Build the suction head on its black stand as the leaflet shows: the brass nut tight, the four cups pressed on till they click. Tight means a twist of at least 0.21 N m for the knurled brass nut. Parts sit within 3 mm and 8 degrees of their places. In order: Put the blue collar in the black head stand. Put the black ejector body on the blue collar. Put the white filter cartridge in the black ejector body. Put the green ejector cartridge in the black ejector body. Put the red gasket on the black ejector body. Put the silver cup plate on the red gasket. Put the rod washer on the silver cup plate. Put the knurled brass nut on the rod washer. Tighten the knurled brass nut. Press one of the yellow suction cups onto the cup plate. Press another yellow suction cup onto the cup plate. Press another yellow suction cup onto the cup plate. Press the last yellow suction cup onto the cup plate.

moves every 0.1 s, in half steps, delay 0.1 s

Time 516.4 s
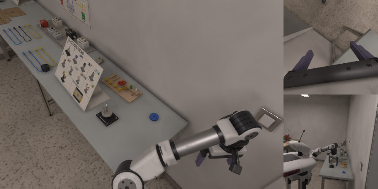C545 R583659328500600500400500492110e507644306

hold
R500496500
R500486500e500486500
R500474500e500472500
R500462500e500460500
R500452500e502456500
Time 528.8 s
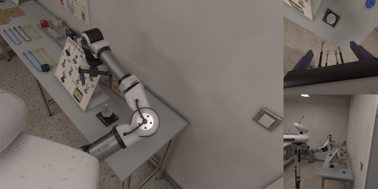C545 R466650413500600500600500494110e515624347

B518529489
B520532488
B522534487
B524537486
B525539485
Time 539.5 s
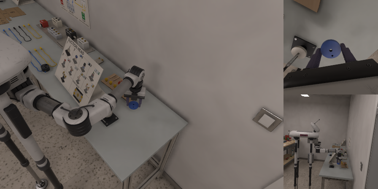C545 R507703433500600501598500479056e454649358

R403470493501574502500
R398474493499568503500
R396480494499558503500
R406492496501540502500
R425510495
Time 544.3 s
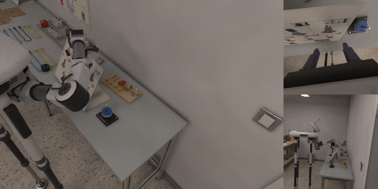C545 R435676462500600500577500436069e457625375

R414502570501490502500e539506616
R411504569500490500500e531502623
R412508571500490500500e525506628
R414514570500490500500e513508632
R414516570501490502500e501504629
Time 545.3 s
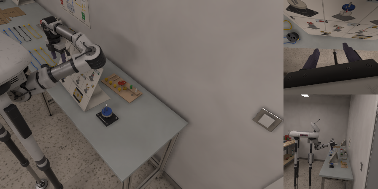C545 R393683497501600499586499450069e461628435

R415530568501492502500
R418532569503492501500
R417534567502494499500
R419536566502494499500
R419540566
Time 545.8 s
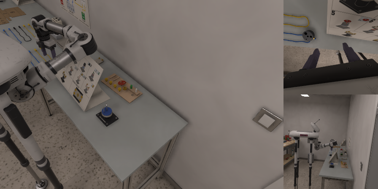C545 R371691514501600499589499455069e447629462

R423544567503496501500
R426546563
R437550553
R452548541
R475532523
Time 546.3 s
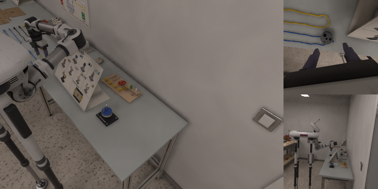C545 R352703530500600500590499457069e429635481

hold
hold
hold
R501500502
hold
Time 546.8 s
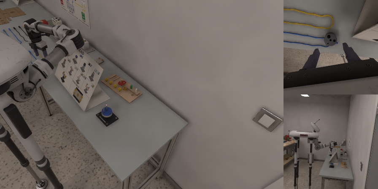C545 R350706532500600500590500457069e426637484

Re497492499
Re491462493
R500498500e481440490
Re476434488
Re473436487
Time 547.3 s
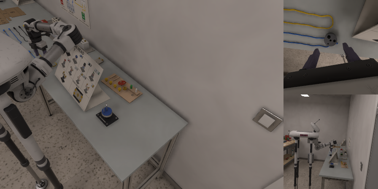C545 R350706532500600500590500457069e423627482

Re469438486
Re471448488
hold
hold
hold
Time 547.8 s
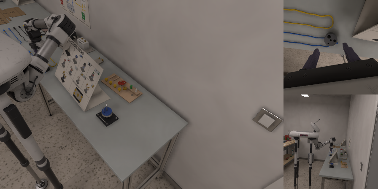C545 R350706532500600500590500457069e417617480

hold
hold
R500522500e506520509
R500546500e514546518
R499562498e520568522
R499564498e514564520
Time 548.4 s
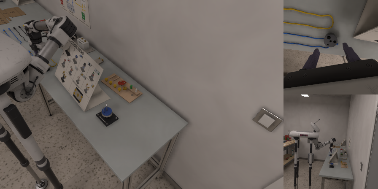C545 R350710532500600500590500457069e419622482

R499564498e503550518
R498560501
R500552500
R500540500
R500522500
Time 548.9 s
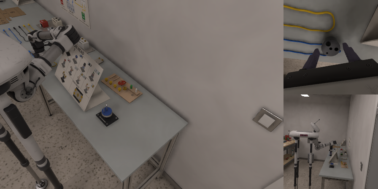C545 R350727531500600500590500457069e420635486

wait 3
R500500500500500500460
R500500500500500500460
R500500500500500500460
hold
hold
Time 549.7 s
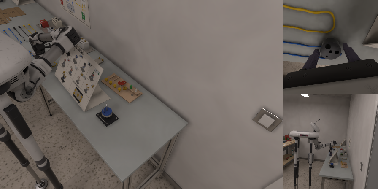C545 R349729532500600500590500457064e420635487

R500500500500500500460
R500500500500500500490
R500500500500500500490
R503484497500500500490
R510456492
R524432480e536472471
R545422461500498500500e564482455
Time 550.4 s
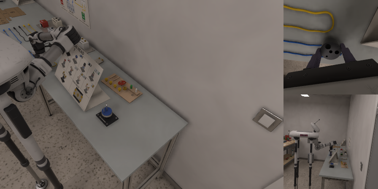C545 R350725531500600500590500457055e421633485

R566426448500494500500e585498443
R573432441498492501500e588498433
R576440438498492501500e586510430
R578446437497492499500e579504424
R582450435497492499500e571492414
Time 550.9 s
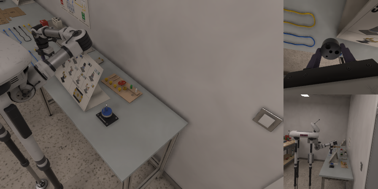C545 R366707518500600501592501462055e441631470

R583452433498490501500
R583454433500488500500
R583456433500488500500
R585458432497488499500
R586462430497488499500
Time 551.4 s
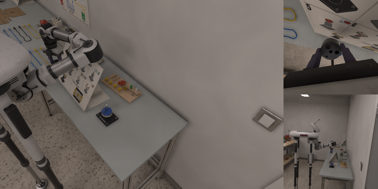C545 R389693499500600501596501471055e460628438

R586464430498488501500
R586466430498488501500e531522378
R587468431498488501500
R587470431498486501500
R588472429498486501500e500512373
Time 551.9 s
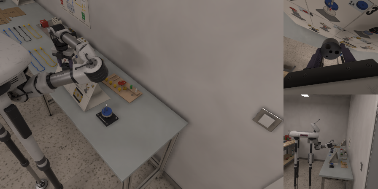C545 R409685482500600501598500481055e466631412

R588474429500486500500
R588476429500488500500
R588480429500488500500e473518384
R590484428498490501500e460496387
R590488428497490499500e449480391
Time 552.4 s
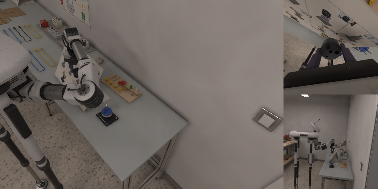C545 R432679464500600501600501493055e463637380

R590494428499490498500e452498405
R590500428500490500500e454510417
R591506430500492500500e449496425
R588516429500494500500e448492434
R583532433499494498500e462514446
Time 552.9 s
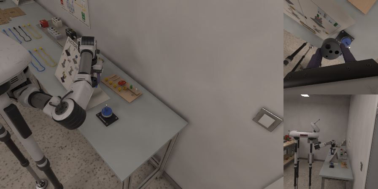C545 R458678443499600500600501502055e448635353

R576554438
R559570453
R536576471
R516560487
R506530498500498500500
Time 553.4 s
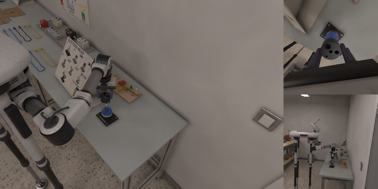C545 R473694431500600500600500504055e444646345

hold
R499498503500500500500
R498498501
hold
R500504500
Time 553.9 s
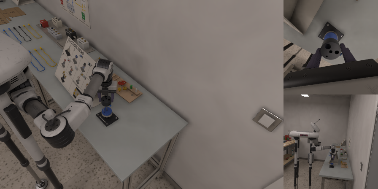C545 R473696431500600500600500504055e444646346

R502512499
R502520499
R500524500
R500526500
R500526500
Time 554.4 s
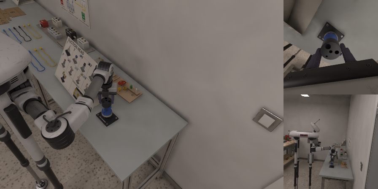C545 R473700431500600500600500504055e444648345

R500534500
R500548500
R500550500
R499538498
R497522499
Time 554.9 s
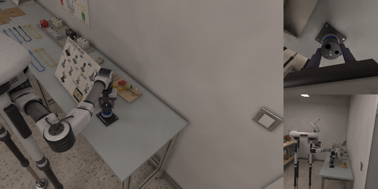C545 R473710431500600500600500504055e444653345

R500508500
hold
hold
hold
R500502500500502500515
hold
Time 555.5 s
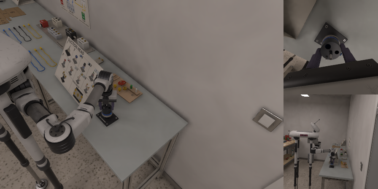C545 R473713431500600500600500504055e444654345

hold
hold
hold
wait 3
R500474500
R500448500
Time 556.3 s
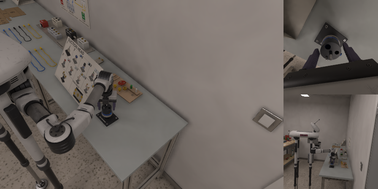C545 R473713431500600500600500504070e444654345

R500430500
R501424502500502500460
R507412508500512500460
R514406520500526500460
R531414540500544500500
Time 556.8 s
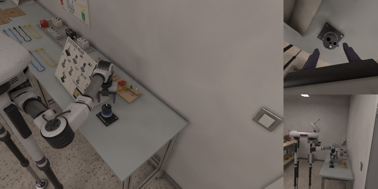C545 R474693432500600500600500498070e445642347

R544432558500558500460
R556462572500568500471
R561488577500574500500
R560508575500576500500
R558520572499578498500
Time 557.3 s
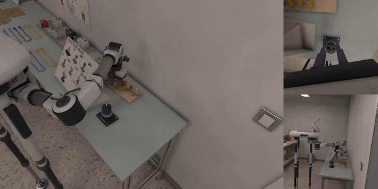C545 R485681446500600500587500450030e453632362

R556530570499578498500
R555536569499578498500
R554544567501576497500
R554552565501576497500
R554560565499574498500
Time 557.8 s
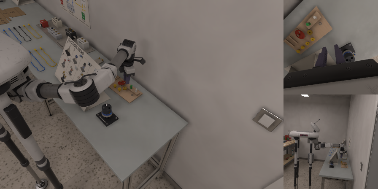C545 R500688464499600500534500406023e462631382

R554568567499570498500
R551576564501558497500
R545582555501544497500
R533578541499526498500
R520568524
